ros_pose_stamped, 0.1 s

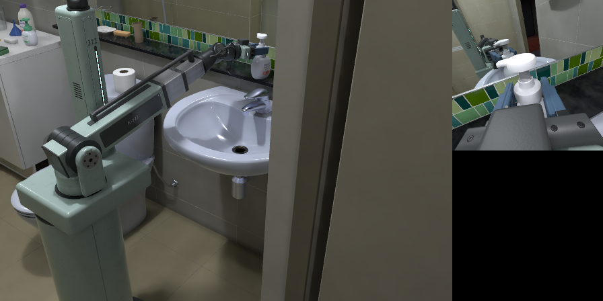R 189 847 1122, 33 94 -11, 94 -33 0, 47. Camera 1131 -682 1713, -51 69 -52, 81 59 0
pose: {position: {x: 0.1889, y: 0.8475, z: 1.1224}, orientation: {x: -0.606, y: -0.431, z: -0.545, w: 0.386}}
gripper: {position: 0.0474}

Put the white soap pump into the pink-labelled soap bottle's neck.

pose: {position: {x: 0.1890, y: 0.8476, z: 1.1201}, orientation: {x: -0.606, y: -0.431, z: -0.545, w: 0.386}}
gripper: {position: 0.0375}
